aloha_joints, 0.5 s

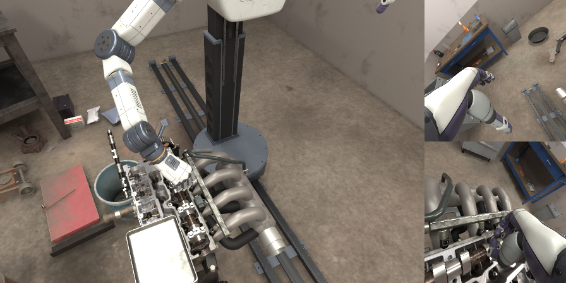R joints -6 53 -9 81 88 -49 -61, 434 -440 738, -1 0 -100, 75 66 0, 0, tips 19 35 107, 18 57 109, 6 43 74, -10 40 66, -21 39 59. L joints 88 3 -49 77 40 -110 50, 624 -12 1259, 0 0 -100, -100 0 0, 96, tips 15 12 123, 21 -106 124, 4 -106 125, -13 -107 122, -28 -104 102. Torso joints 751. Base. Camera 920 -562 1474, -61 29 -74, 44 90 -1
[1.540, 0.053, -0.851, 1.343, 0.702, -1.913, 0.870, 1.00, 0.015, 0.012, 0.123, 0.021, -0.106, 0.124, 0.004, -0.106, 0.125, -0.013, -0.107, 0.122, -0.028, -0.104, 0.102, -0.105, 0.930, -0.156, 1.419, 1.532, -0.847, -1.060, 0.00, 0.019, 0.035, 0.107, 0.018, 0.057, 0.109, 0.006, 0.043, 0.074, -0.010, 0.040, 0.066, -0.021, 0.039, 0.059, 0.751, 0.000, 0.000, 0.000]

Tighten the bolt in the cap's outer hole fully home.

[1.542, 0.051, -0.851, 1.339, 0.702, -1.912, 0.868, 1.00, 0.015, 0.012, 0.123, 0.021, -0.106, 0.124, 0.004, -0.106, 0.125, -0.013, -0.107, 0.122, -0.028, -0.104, 0.102, -0.274, 0.690, 0.095, 1.655, 0.752, -0.784, -0.085, 0.00, 0.018, 0.042, 0.102, 0.020, 0.048, 0.104, 0.006, 0.043, 0.069, -0.010, 0.040, 0.061, -0.020, 0.039, 0.056, 0.750, 0.000, 0.000, 0.000]
